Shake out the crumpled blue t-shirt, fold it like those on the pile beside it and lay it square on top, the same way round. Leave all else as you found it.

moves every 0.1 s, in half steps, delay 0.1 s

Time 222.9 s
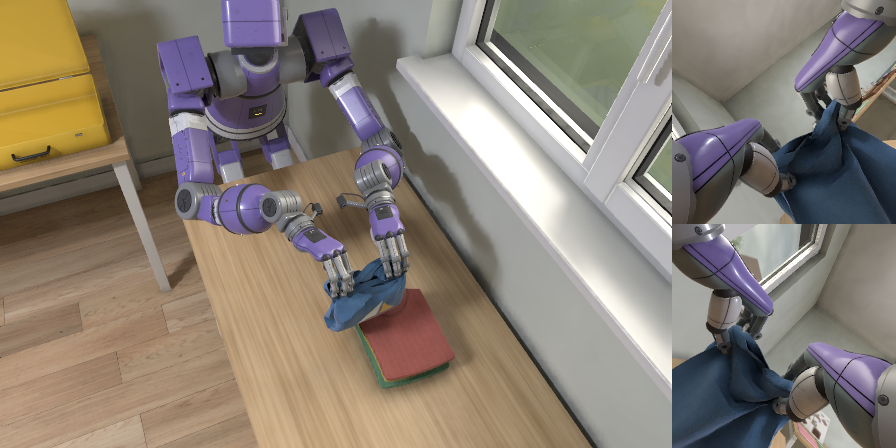C551 R513741405535568436551428452006t516537624i521558626m504557626r487550622e425761480 L539740416525568430499572570005t517463625i522442627m504445626r487450622e542762531

B533511508
B518507504
L495494507
hold
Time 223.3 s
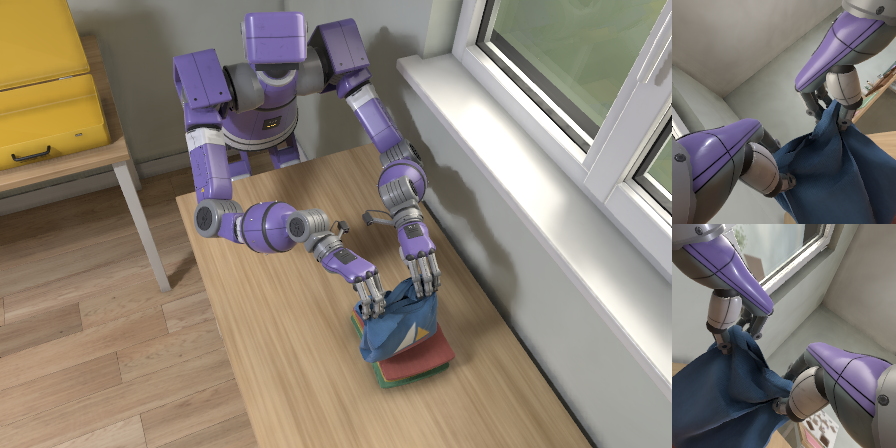C551 R526742395536569437553429453006t516537624i521558626m504557626r487550622e437761469 L552742407525568431497571570005t517463625i522442627m504445626r487450622e552761523

R496496503
hold
hold
hold
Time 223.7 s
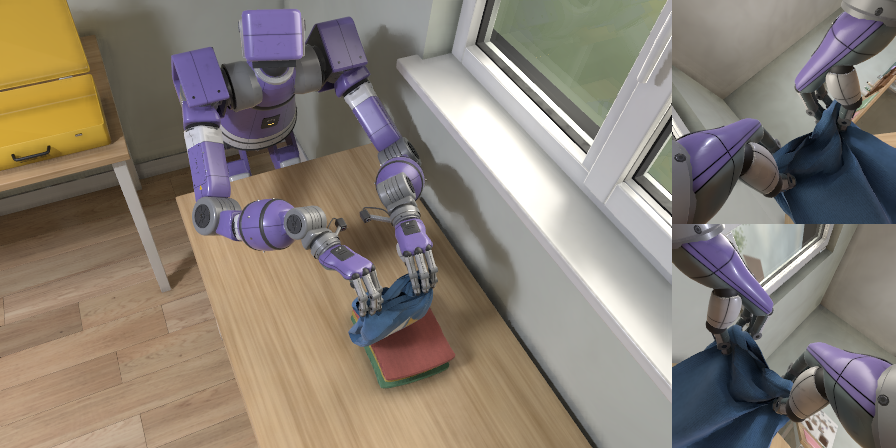C551 R525742397536568437552429453006t516537624i521558626m504557626r487550622e436761470 L550741408526568431498572570005t517463625i522442627m504445626r487450622e552762523

hold
hold
hold
hold
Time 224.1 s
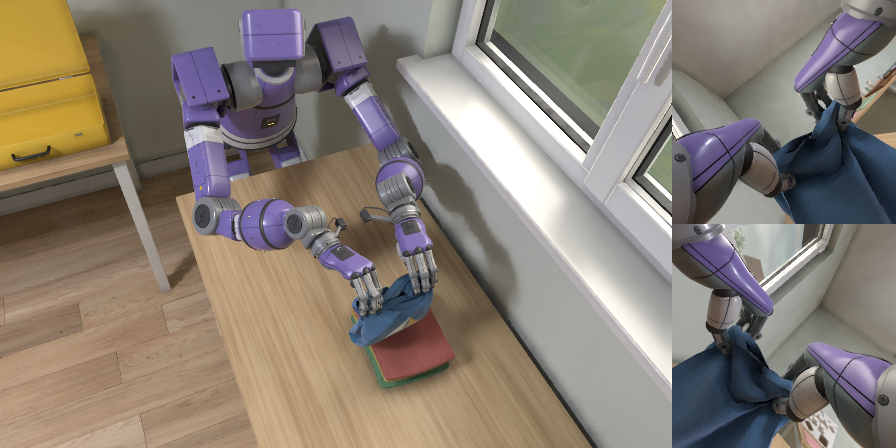C551 R525741397536568437552429453006t516537624i521558626m504557626r487550622e437761470 L550741409526568431498572570005t517463625i522442627m504445626r487450622e552762523

hold
hold
hold
hold
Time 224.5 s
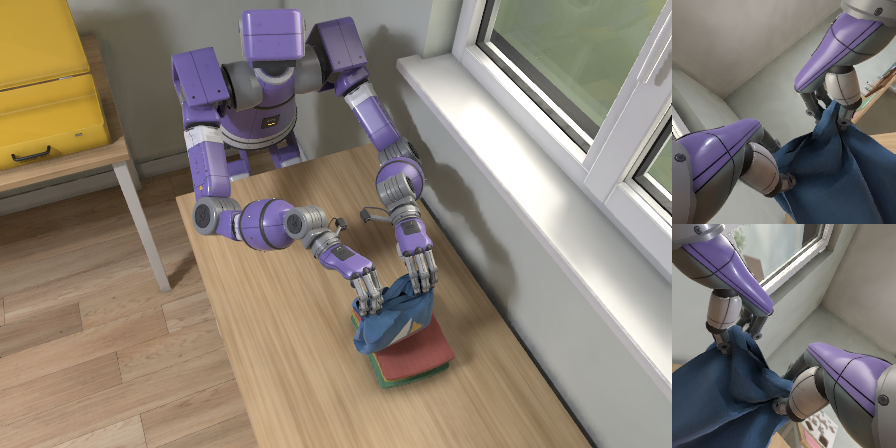C551 R525741397536568437552429453006t516537624i521558626m504557626r487550622e437761470 L550741409526568431498572570005t517463625i522442627m504445626r487450622e552762523

hold
hold
hold
hold
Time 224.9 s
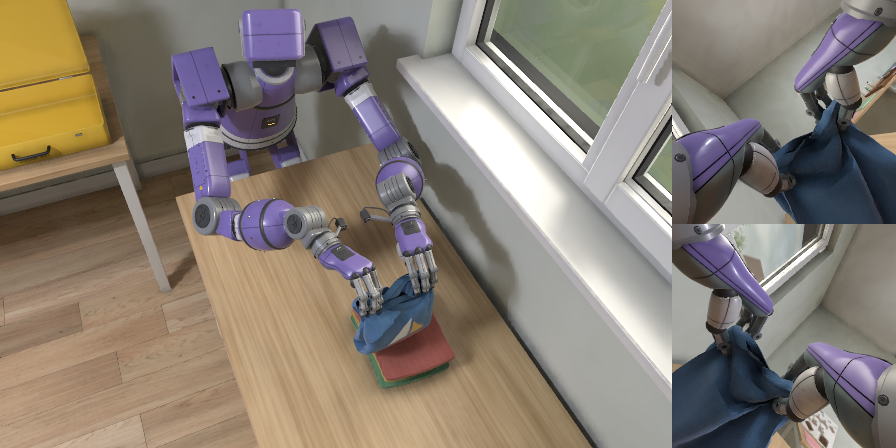C551 R525741397536568437552429453006t516537624i521558626m504557626r487550622e437761470 L550741409526568431498572570005t517463625i522442627m504445626r487450622e552762523

hold
hold
hold
hold
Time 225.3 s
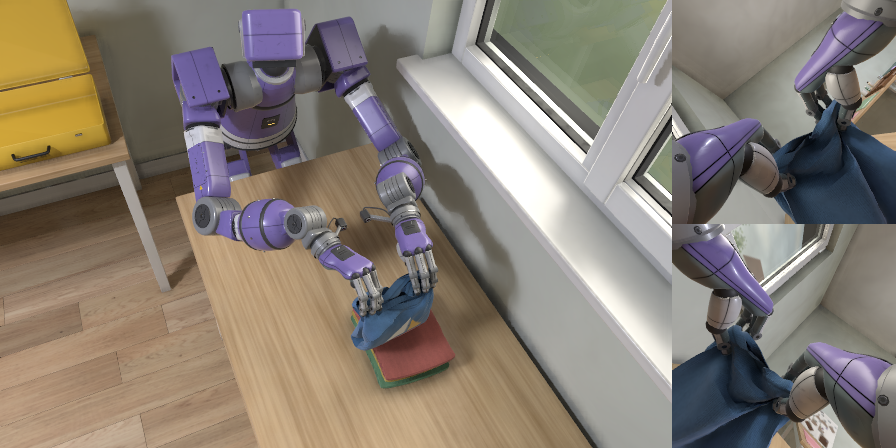C551 R525741397536568437552429453006t516537624i521558626m504557626r487550622e437761470 L550741409526568431498572570005t517463625i522442627m504445626r487450622e552762523

hold
hold
hold
hold
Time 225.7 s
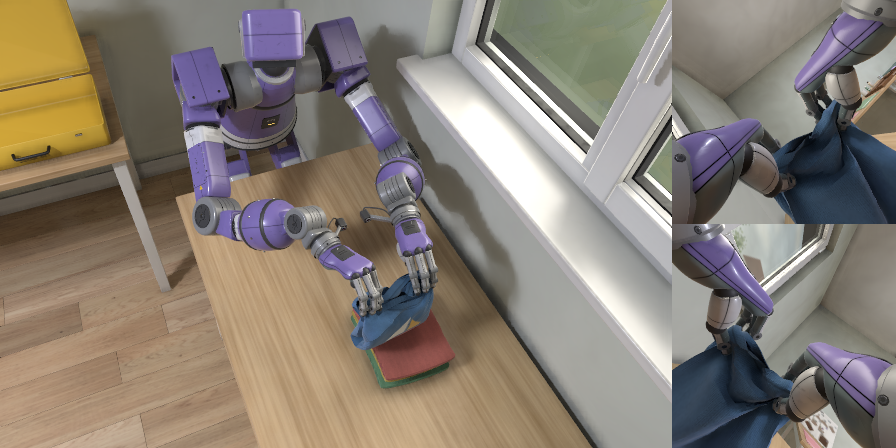C551 R525741397536568437552429453006t516537624i521558626m504557626r487550622e437761470 L550741409526568431498572570005t517463625i522442627m504445626r487450622e552762523

hold
hold
hold
hold
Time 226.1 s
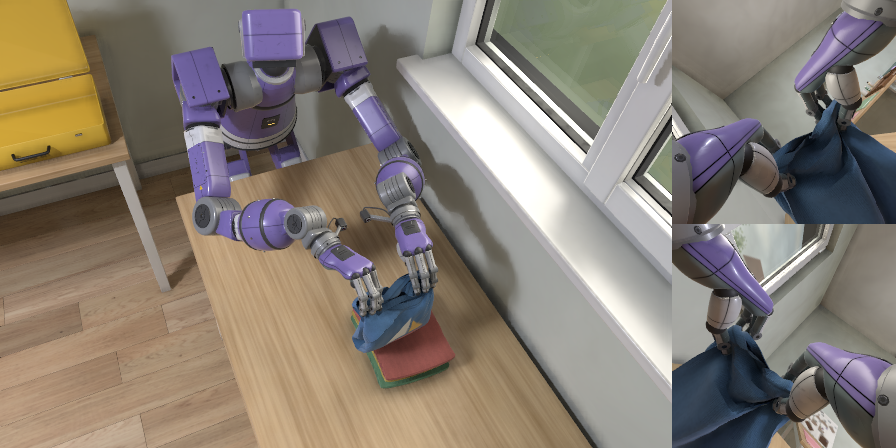C551 R525741397536568437552429453006t516537624i521558626m504557626r487550622e437761470 L550741409526568431498572570005t517463625i522442627m504445626r487450622e552762523

hold
hold
hold
hold
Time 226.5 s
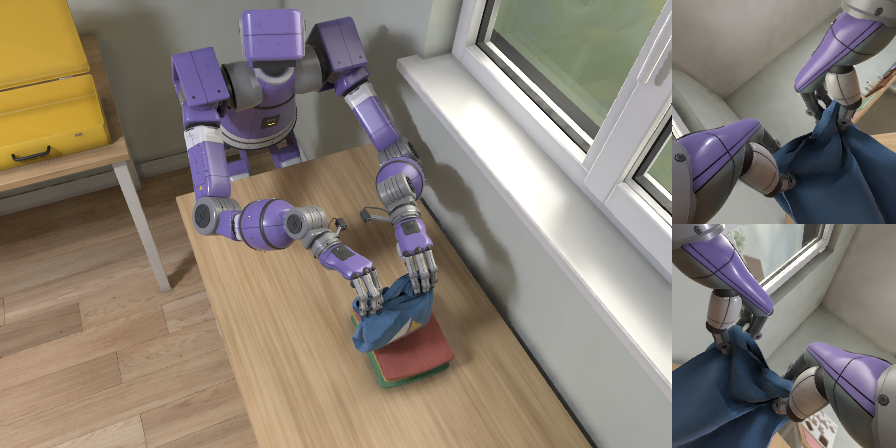C551 R525741397536568437552429453006t516537624i521558626m504557626r487550622e437761470 L550741409526568431498572570005t517463625i522442627m504445626r487450622e552762523

R506500497 L506500497
R509500493498500498500 L511500492498500498500
R513500490496502499500 L515500492
R515500490 L517500490496502499500
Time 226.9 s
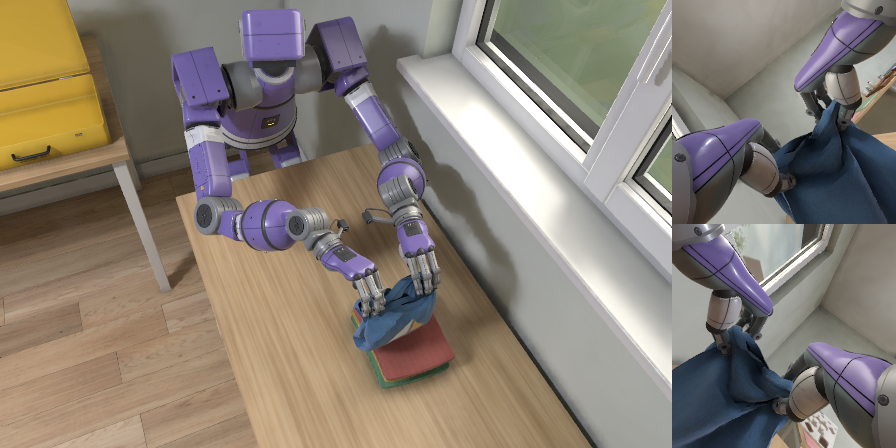C551 R526741396536568436552428454006t516537624i521558626m504557626r487550622e438761470 L552741407526567431498572569005t517463625i522442627m504445626r487450622e552761523

R519500489496502499500 L518500487496502499500
R518500487 L520500487496502499500
R518500485495502497500 L520500485496502499500
R520500485494502497500 L522500483496502499500
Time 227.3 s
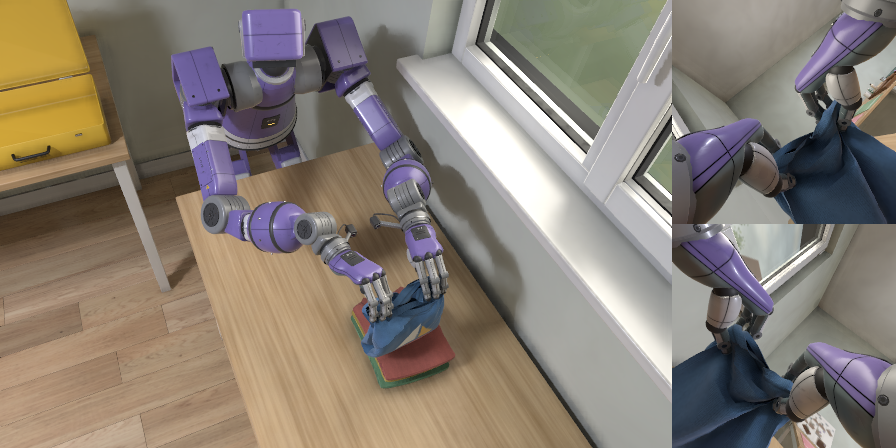C551 R531741393536566434551427455006t516537624i521558626m504557626r487550622e442759470 L556741405526565428500574567005t517463625i522442627m504445626r487450622e553760523

R522502483494502497500 L522500483496502499500
R520500483494502497500 L522500483494502497500
R520500483 L522502483
R520500481496502499500 L522502481496500499500
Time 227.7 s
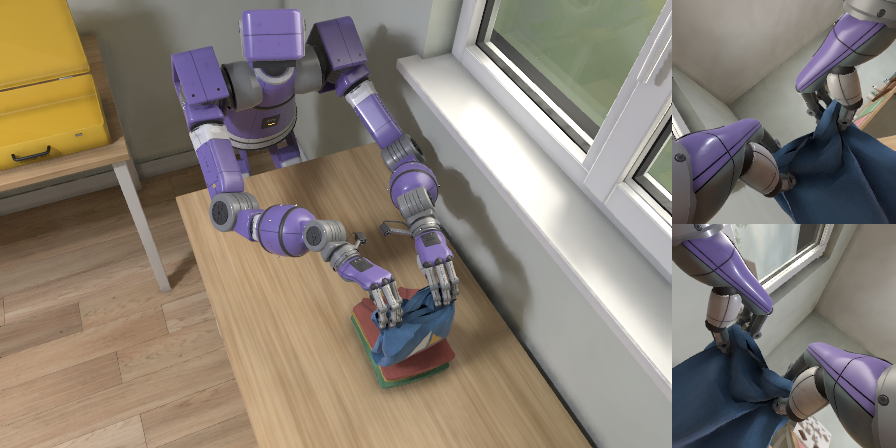C551 R535741389537562430548424457006t516537624i521558626m504557626r487550622e447758471 L561741401526562426502577564005t517463625i522442627m504445626r487450622e554757522

R519502479494502497500 L522500481494502497500
R517504479494502497500 L520502481494502497500
R518504481494502497500 L520504481494500499500
R516508484 L518510481496500499500
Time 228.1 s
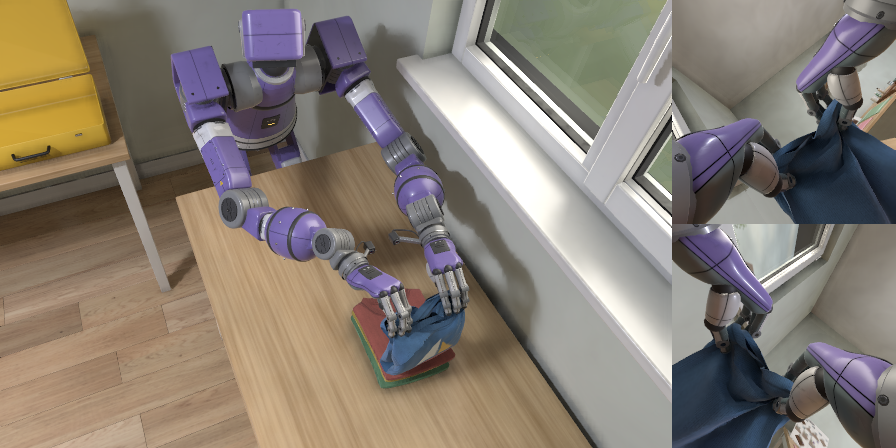C551 R539742384537558428546421460006t516537624i521558626m504557626r487550622e453755472 L565741396526558423504579561005t517463624i522442627m504444626r487450622e554754520

R512512484496500499500 L516512482496500499500
R512512484494500499500e516486502 L514510482496500499500
R510512484496502499500e516484502 L512512484495502497500
R510510486498500498500e517486504 L511510488
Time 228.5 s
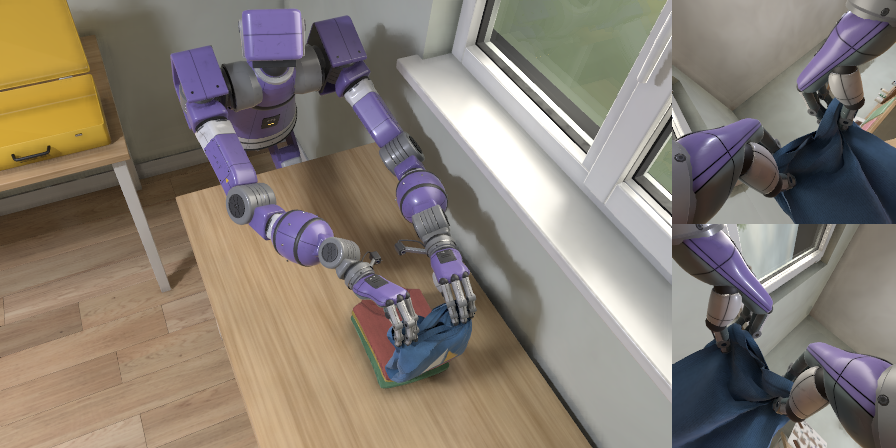C551 R542744381537555425545419463006t516537624i521558626m504557626r487550622e457752473 L568744392526556421505581559005t517463624i522442627m504444626r487450622e552752517

R509508489498500498500e517488504 L509510491498500498500
R505508491e512490502 L507508491
R503504495498500500500e506494503 L503504494498500500500
Re502498502
